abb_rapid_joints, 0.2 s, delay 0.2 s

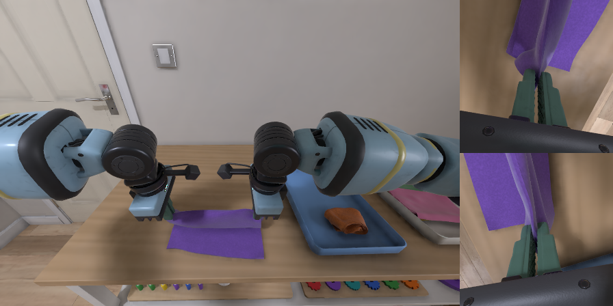R joints 134 27 -90 109 90 -88 -8, 496 -69 855, 16 2 -99, 99 1 16, 5. L joints 145 40 -104 116 94 -79 -15, 496 156 851, 16 -2 -99, -99 -1 -16, 6. Torso joints 267. Base. Head 0 32. Camera 245 0 1189, 85 0 -53, 0 -100 0
T_ROB_R: MoveAbsJ [134.5,26.7,-90.3,109.2,89.9,-88.4,-8.3], vmax, fine, tool0;
T_ROB_R: g_MoveTo 5.0;
T_ROB_L: MoveAbsJ [145.4,40.2,-104.0,116.1,94.4,-79.0,-14.6], vmax, fine, tool0;
T_ROB_L: g_MoveTo 5.9;
Set_torso [267.2];
Set_base [0.0,0.0,0.0];
Set_head [0.0,32.0];

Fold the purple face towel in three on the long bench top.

T_ROB_R: MoveAbsJ [136.0,25.4,-89.2,102.9,89.8,-89.3,-13.3], vmax, fine, tool0;
T_ROB_R: g_MoveTo 0.0;
T_ROB_L: MoveAbsJ [147.6,38.2,-103.8,109.7,96.2,-79.8,-19.2], vmax, fine, tool0;
T_ROB_L: g_MoveTo 7.3;
Set_torso [264.3];
Set_base [0.0,-0.2,0.0];
